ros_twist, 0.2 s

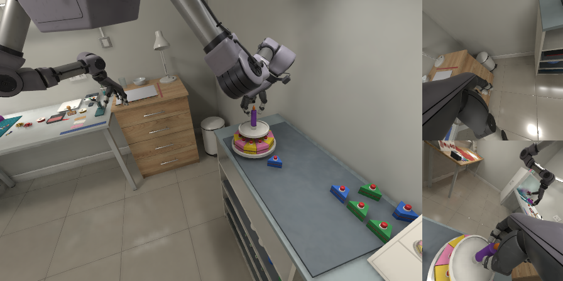R 305 -375 194, 0 0 -100, -50 86 0, 28, tips 15 25 124, 22 69 125, 5 68 125, -11 40 66, -27 38 59. L 167 305 212, -33 4 -94, -94 5 34, 96, tips 15 12 123, 26 -105 124, 5 -106 125, -16 -106 122, -40 -102 103. Base. Camera -419 -599 604, 69 43 -58, 46 -88 -11

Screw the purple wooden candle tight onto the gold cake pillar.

right_twist: {linear: {x: -0.002, y: 0.003, z: -0.002}, angular: {x: -0.02, y: -0.02, z: 0.08}}
right_gripper: {position: 0.028}
right_thumb: {thumb_x: 0.000, thumb_y: 0.000, thumb_z: 0.000}
right_index: {index_x: 0.000, index_y: 0.000, index_z: 0.000}
right_middle: {middle_x: 0.000, middle_y: 0.000, middle_z: 0.000}
right_ring: {ring_x: 0.000, ring_y: 0.000, ring_z: 0.000}
right_little: {little_x: 0.000, little_y: 0.000, little_z: 0.000}
left_twist: {linear: {x: 0.000, y: 0.000, z: 0.000}, angular: {x: 0.00, y: 0.00, z: 0.00}}
left_gripper: {position: 0.096}
left_thumb: {thumb_x: 0.000, thumb_y: 0.000, thumb_z: 0.000}
left_index: {index_x: 0.000, index_y: 0.000, index_z: 0.000}
left_middle: {middle_x: 0.000, middle_y: 0.000, middle_z: 0.000}
left_ring: {ring_x: 0.000, ring_y: 0.000, ring_z: 0.000}
left_little: {little_x: 0.000, little_y: 0.000, little_z: 0.000}
cmd_vel: {linear: {x: 0.000, y: 0.000}, angular: {z: 0.00}}
